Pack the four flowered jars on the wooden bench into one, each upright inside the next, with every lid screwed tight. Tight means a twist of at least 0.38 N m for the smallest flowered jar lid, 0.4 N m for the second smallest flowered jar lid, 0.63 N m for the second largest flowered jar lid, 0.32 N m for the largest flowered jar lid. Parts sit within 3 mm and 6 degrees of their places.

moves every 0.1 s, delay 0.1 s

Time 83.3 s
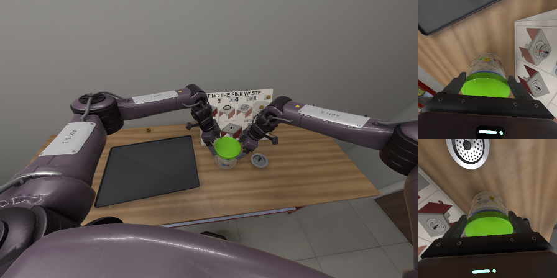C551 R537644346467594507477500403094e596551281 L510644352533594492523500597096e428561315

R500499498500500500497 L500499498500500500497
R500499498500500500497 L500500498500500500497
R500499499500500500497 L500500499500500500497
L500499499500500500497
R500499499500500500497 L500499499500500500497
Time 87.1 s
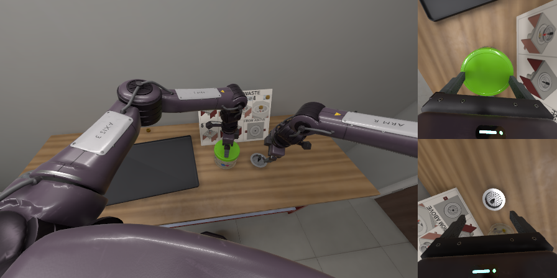C551 R571637341503594535478534409102e612541265 L522644350501600499514501599102e458553317

R510497497500500498500 L496499500
hold
R500499499500500500503
L500500498500500500503
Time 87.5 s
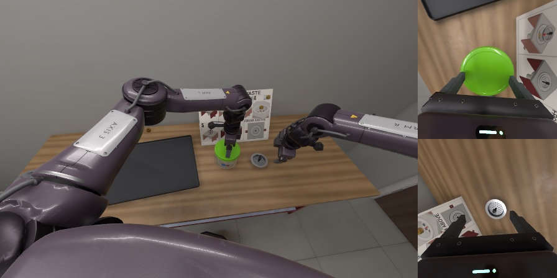C551 R578635339506593535479536409102e616540260 L524644349500600500513500599102e461552316

hold
hold
R497499499500500499496
L498499499500500500503
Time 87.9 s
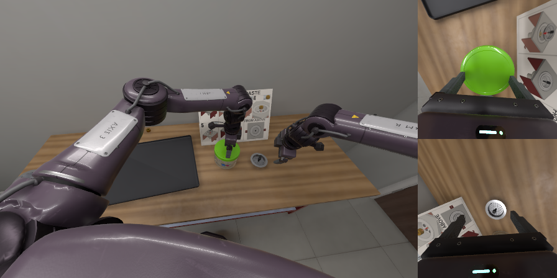C551 R578635339506593535478536409105e615540260 L523644349500600500513500599102e461552316

L498499499500500500497
R500499499500501500506
hold
R499499498500500500500
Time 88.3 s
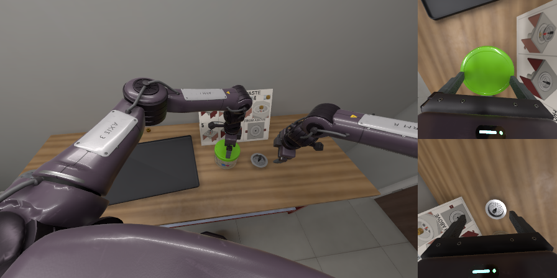C551 R578635339507593535478536409100e615540261 L524644349500600500513500599105e461552316

hold
hold
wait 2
L498499499500500500503
R497499500
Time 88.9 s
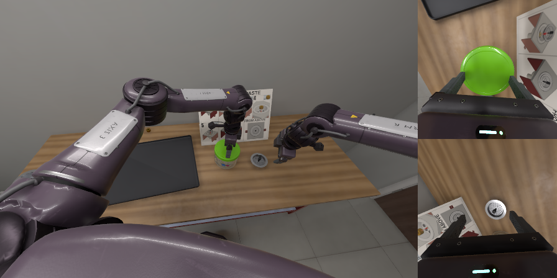C551 R578635339507593535478536409101e615540260 L523644349500600500513500599102e461552316

L497499499
hold
L498500499501500500503
L499500498501500500497
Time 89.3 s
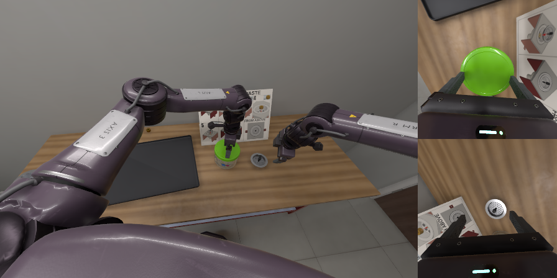C551 R578635339507593535478536409101e615540261 L523644349500600500513500599105e461552316

L499499498
hold
hold
hold
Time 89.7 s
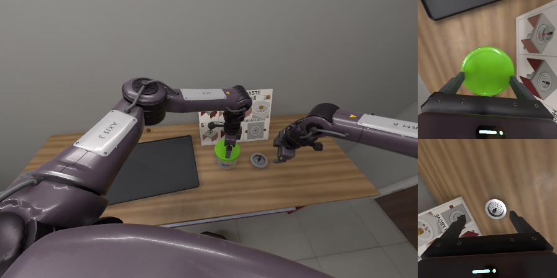C551 R578635339507593535478536409101e615540261 L523644349499600501513499599103e461552316

L498501499
L498504499
L497506499
L497506499
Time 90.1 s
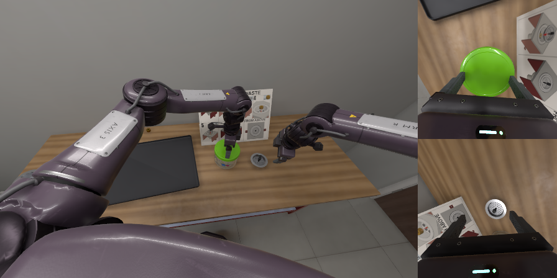C551 R578635339507593535478536409101e615540261 L523645349499600500513500599102e461552316

L498506499500500500503
L498508499500500500503
L498511499500506500503
L498514499500517500503
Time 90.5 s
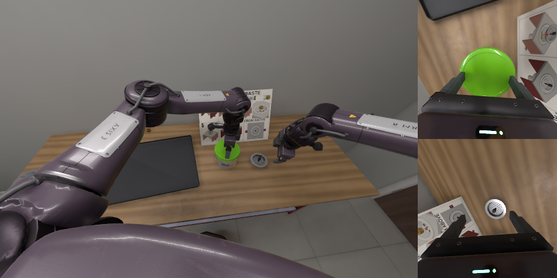C550 R578635340507593535478536409101e615540262 L523646351500600500517500599103e462553317

L498515499500530500503
L498516499500540500503
L498517499501545501503
L497517499501547501497
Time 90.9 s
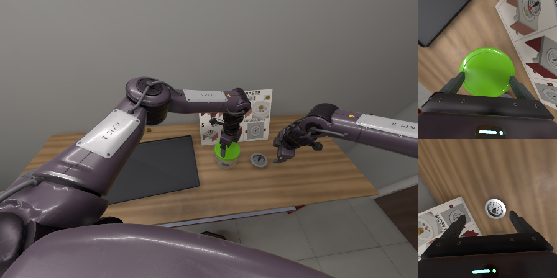C550 R578635340507593535478536409101e615541263 L523646351500600500559500581103e463551318

L497517499500548500500
L497517499500547500500
L498517499500547500507
L498517499500547500500
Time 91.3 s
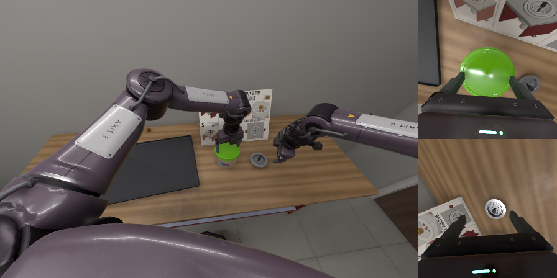C550 R578635341507593535478536409101e615541263 L523646351500600500597500522103e465547317

L498517499500547500500
L498516499500547500500
L498516499500547500500
L498517499500547500500
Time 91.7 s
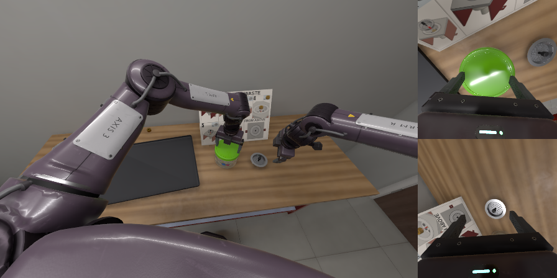C550 R578635341507593535478536409101e615541264 L523647351500600500589500454103e467542316

L498517499500548500500
L498516499500548500500
L498516499500547500500
L498516499500547500500
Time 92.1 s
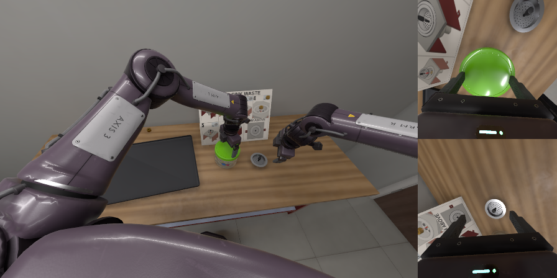C550 R578635341507593535478536409101e615541264 L523647352500600500528500404102e471536314

L498517499500544500500
L499517499501538500500
L499516498501530500500
L498516498500523500500
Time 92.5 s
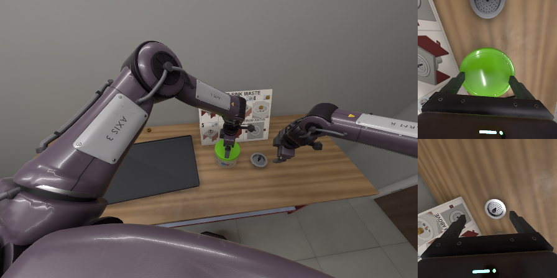C550 R578635341507593535478536409101e615541264 L523647352500600500479500402102e473533312

L497517496500518501500
L496517496500515501500
L496517496500512500500
L496517496500508500500
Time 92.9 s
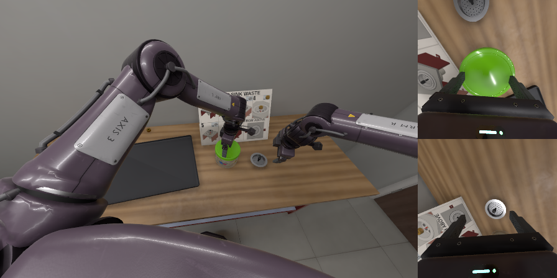C550 R578635340507593535478536409101e615541263 L523647352500600500459500409102e474532311

hold
L496517496
hold
L496513496e499509503
R499500501 L496502496e495505504
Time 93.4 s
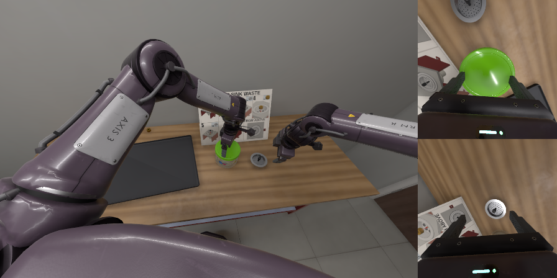C550 R578635340507593535478536409101e615540263 L523647352500600500456500410102e474532311

L495491495501503500500e489498504
L494480495503501498500e483490503
L491470490506500495500e469482504
L484464484511500492500e448481505
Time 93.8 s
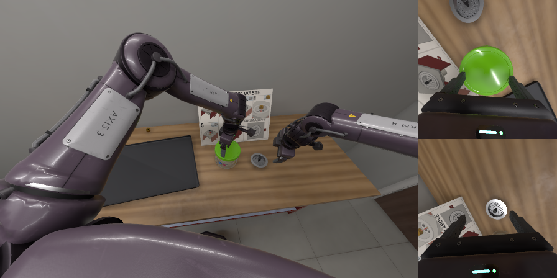C551 R578635339507593535478536409101e615540260 L521641348502600503454504411100e463526310

L480461482514500490500e439482502
L479464482514500490500e446482495
L483471485511500492500
L489480488507500495500
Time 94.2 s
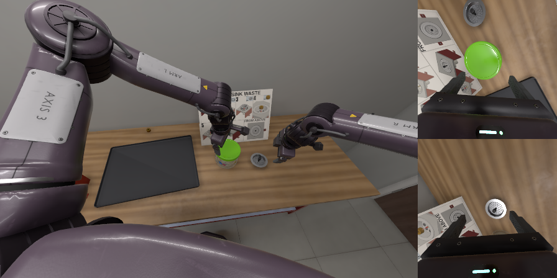C550 R578635339507593535478536409101e616540261 L515626343515597522456526414100e443520311

L493489492503500498500
L497496496
L499499498500500500500
hold
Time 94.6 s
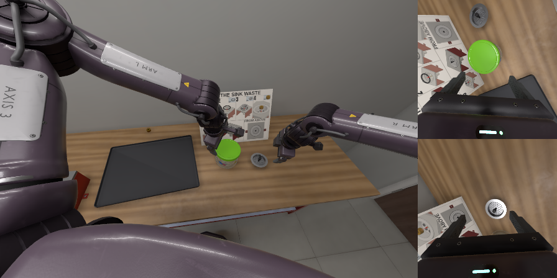C550 R578635340507593535478536409101e615540261 L511620339519594528457534416100e435516308

hold
hold
hold
L499500499
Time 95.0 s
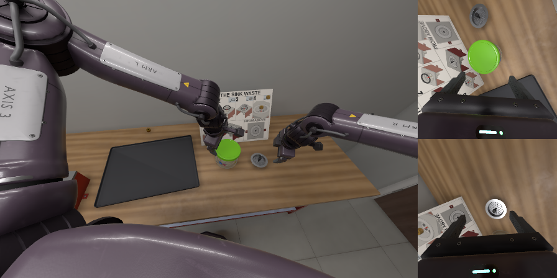C551 R578635339507593535478536409101e615540261 L511620339520594528457534416100e435516308

hold
hold
hold
hold
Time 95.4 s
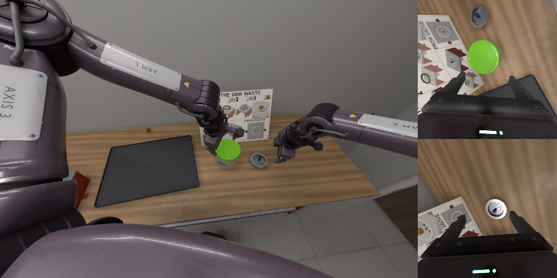C551 R578635339507593535478536409101e615540261 L511620339519594528457534416100e435516308

done
